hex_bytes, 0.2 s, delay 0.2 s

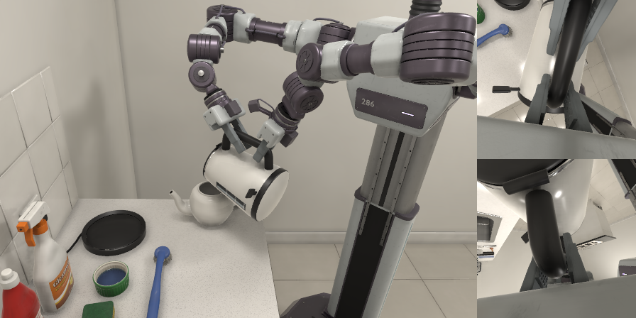R 42 448 837, 55 72 -43, 60 2 80, 24. L 75 456 814, -34 90 28, 60 -2 80, 23. Camera 740, 2 49 87, 100 -5 0

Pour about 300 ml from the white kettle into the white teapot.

8027F97EC7FD7EF7F8FFF80E7FA7F97FA7ED807FFF
